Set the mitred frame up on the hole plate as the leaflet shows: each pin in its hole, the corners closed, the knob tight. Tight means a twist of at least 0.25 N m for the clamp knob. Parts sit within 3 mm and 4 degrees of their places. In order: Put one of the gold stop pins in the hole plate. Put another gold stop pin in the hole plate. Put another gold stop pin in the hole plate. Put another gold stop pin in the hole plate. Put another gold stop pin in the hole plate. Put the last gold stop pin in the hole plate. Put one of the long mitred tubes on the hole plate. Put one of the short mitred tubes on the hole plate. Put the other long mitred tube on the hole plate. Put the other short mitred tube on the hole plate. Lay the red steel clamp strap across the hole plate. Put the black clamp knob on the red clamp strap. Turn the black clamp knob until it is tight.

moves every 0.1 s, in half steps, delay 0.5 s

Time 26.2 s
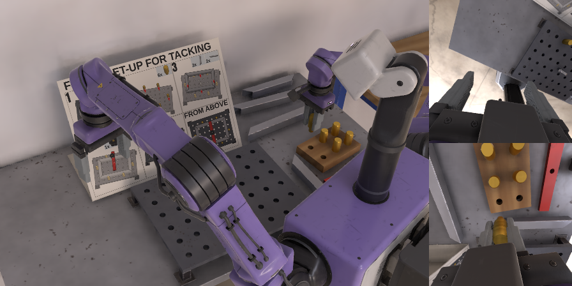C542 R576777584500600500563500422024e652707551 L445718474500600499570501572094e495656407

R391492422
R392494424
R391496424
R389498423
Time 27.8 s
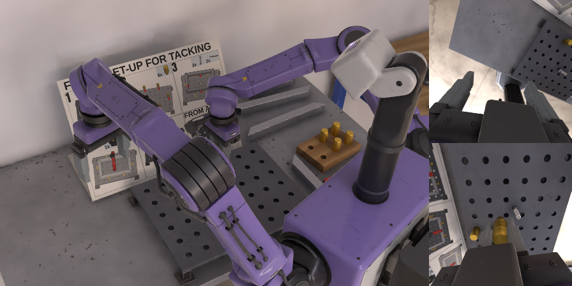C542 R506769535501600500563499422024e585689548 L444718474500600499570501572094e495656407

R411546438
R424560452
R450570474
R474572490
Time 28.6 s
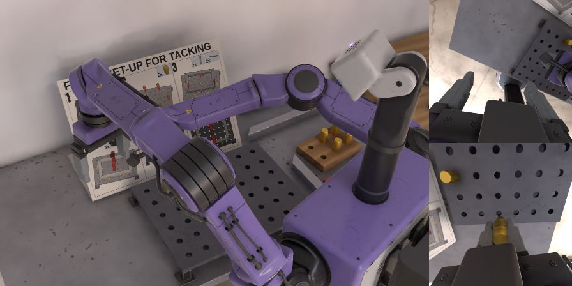C542 R473775510501600499563498422024e554703524 L444718474500600500570500572094e495656407

R500516500
hold
hold
hold
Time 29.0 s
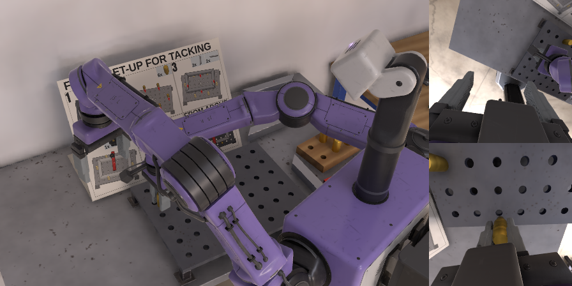C542 R470786508500600499563499422024e550711520 L444718474500600499570500572094e495656407

R500498500
hold
R499498502
R500498504
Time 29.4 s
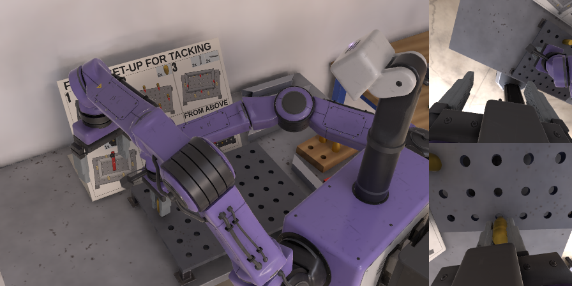C542 R469791508500600499563499422024e550713520 L444718474500600500570500572094e495656407

hold
R500500504
R501502503
R502504501
R502506501
R502506501
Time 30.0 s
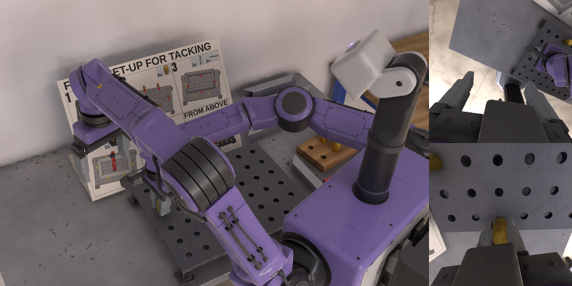C542 R469791509500600499563499422024e550713520 L444718474500600500570500572094e495656407

hold
R502502501
hold
hold
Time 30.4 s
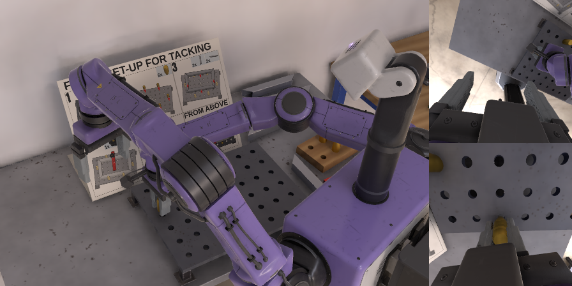C542 R469791509500600499563499422024e550713520 L444718474500600500570500572094e495656407

hold
R500502500
R501504498
R499508497
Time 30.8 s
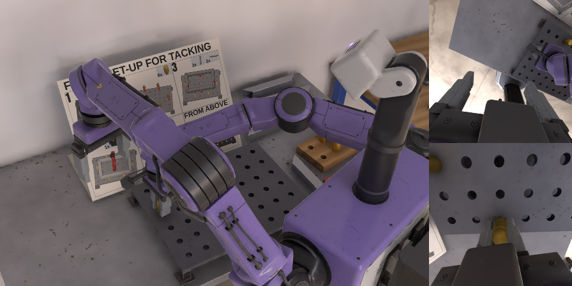C542 R470792509500600499563499422024e550714520 L444718474500600499570500572094e495656407

R500510500
R500512500
R500514500
R500512500
R500512500
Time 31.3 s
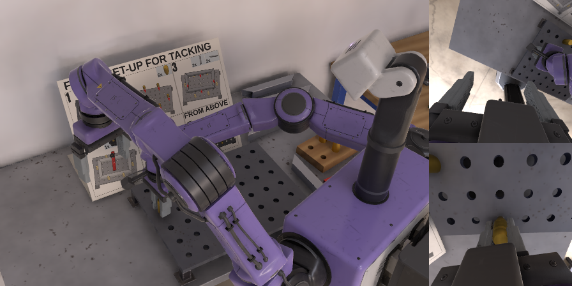C542 R470793509500600499563499422024e550714520 L444718474500600500570500572094e495656407

R500508500
R499506502
hold
hold
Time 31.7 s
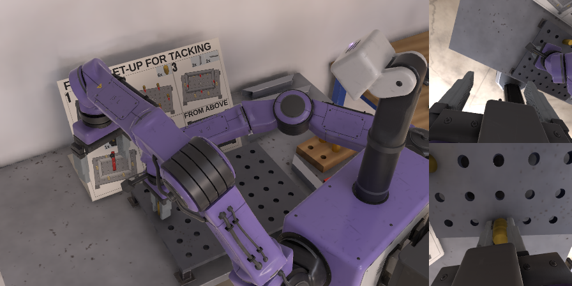C542 R470795509500600499563499422024e550716520 L444718474500600500570500572094e495656407

hold
hold
R499500502500500500515
R499500502500500500514
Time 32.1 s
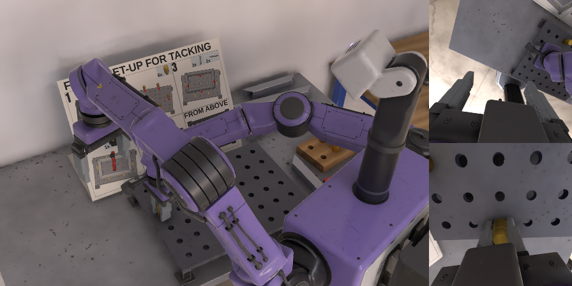C542 R470796509500600499563499422024e549717520 L444718474500600500570500572094e495656407

hold
hold
R503500499
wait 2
R500500500
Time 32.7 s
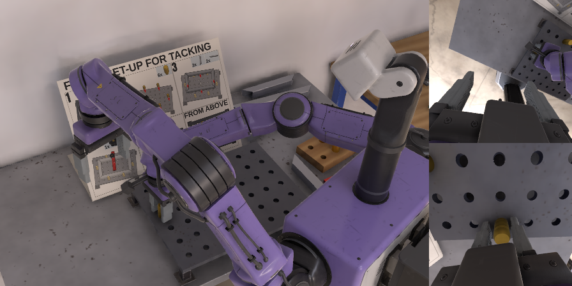C542 R469796510500600499563499422038e549717520 L444718474500600500570500572094e495656407

hold
hold
R500490500
R502478501
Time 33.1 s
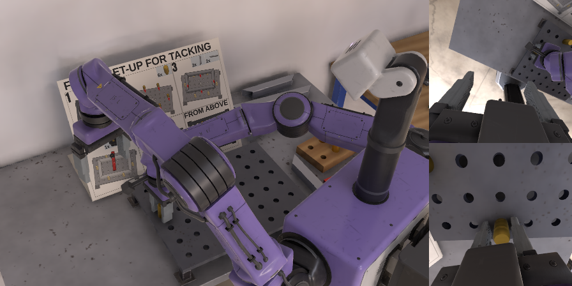C542 R470797509500600499563499422038e549717520 L444718474500600500570500572094e495656407

R499460502
R499444502
R499428502
R505416504
R526412515
R552414527500500500500
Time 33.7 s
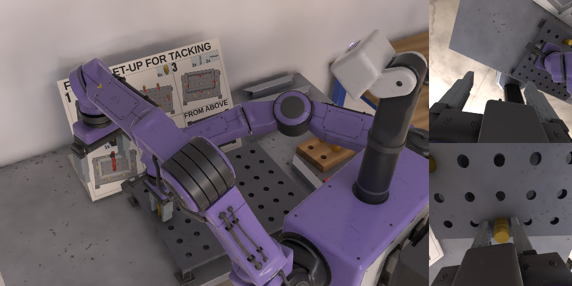C542 R470795510500600499563499422038e550716520 L444718474500600500570500572094e495656407

R580430547e570420578
R601450560
R613470567
R619484567
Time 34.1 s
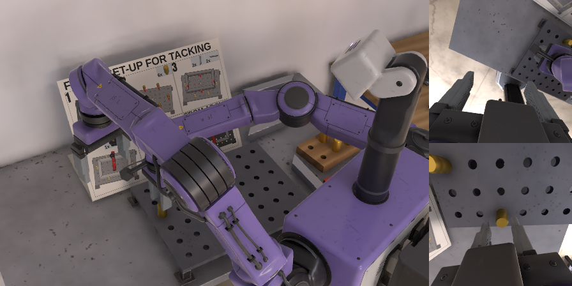C542 R470783510500600499563499422038e551710521 L444718474500600500570500572094e495656407

R621492570
R621496570
R621498570
R621500570
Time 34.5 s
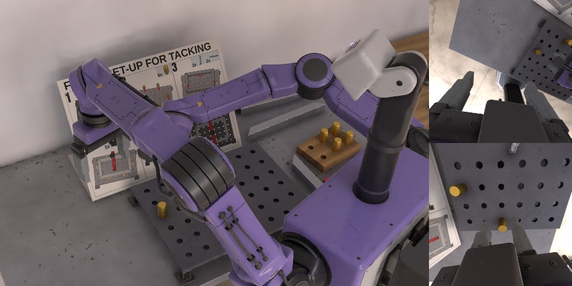C542 R482772517499600500563500422038e561698532 L444718474500600500570500572094e495656407

R617500569
R616502564
R616504564
R619504567
